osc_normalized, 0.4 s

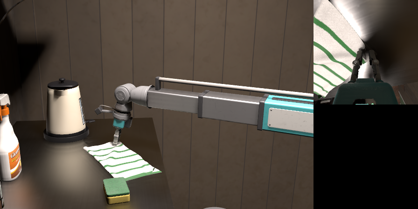R 283 -838 927, 11 -19 -98, -87 -50 0, 14. Camera 1208 135 1486, -73 -61 -30, -64 77 0

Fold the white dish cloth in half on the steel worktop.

[-0.102, -0.058, 0.000, 0.000, 0.000, 0.000, 0.42]
